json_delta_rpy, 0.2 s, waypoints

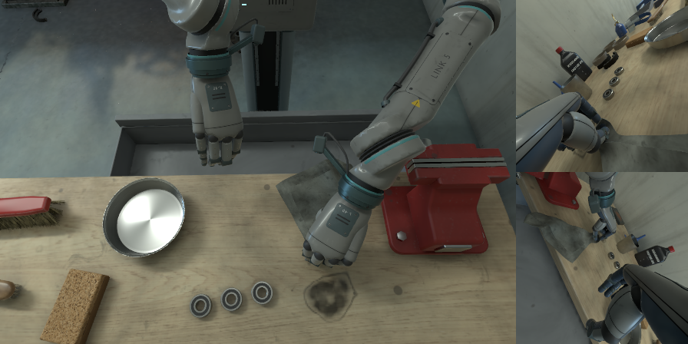R 533 -70 996, -2 -26 -97, 93 36 -11, 50, tips 15 15 122, 21 79 123, 4 79 123, -12 80 120, -28 82 106. L 706 96 921, 14 -8 -99, -85 51 -16, 0, tips 17 -48 120, 16 -62 122, 7 -34 71, -8 -29 64, -17 -31 56. Camera 804 21 1438, -43 -5 -90, -3 100 -4

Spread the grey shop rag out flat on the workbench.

{"right": {"position": {"x": 2.8, "y": 18.2, "z": -8.9}, "rotation": {"roll": -1.8, "pitch": 0.0, "yaw": 2.8}, "grip": 0.50, "thumb": {"thumb_x": 0.0, "thumb_y": 4.6, "thumb_z": -0.6}, "index": {"index_x": 0.0, "index_y": -1.5, "index_z": -0.5}, "middle": {"middle_x": 0.0, "middle_y": -1.1, "middle_z": 0.0}, "ring": {"ring_x": 0.0, "ring_y": -0.2, "ring_z": 0.0}, "little": {"little_x": 0.0, "little_y": -0.3, "little_z": 0.1}}, "left": {"position": {"x": 13.3, "y": 6.6, "z": -1.0}, "rotation": {"roll": -0.1, "pitch": -0.3, "yaw": -4.7}, "thumb": {"thumb_x": 2.2, "thumb_y": -19.0, "thumb_z": -10.7}, "index": {"index_x": 3.8, "index_y": 19.0, "index_z": -5.8}, "middle": {"middle_x": 0.3, "middle_y": 0.8, "middle_z": -1.6}, "ring": {"ring_x": -0.4, "ring_y": -0.2, "ring_z": -0.8}, "little": {"little_x": 0.6, "little_y": 0.0, "little_z": 0.6}}}
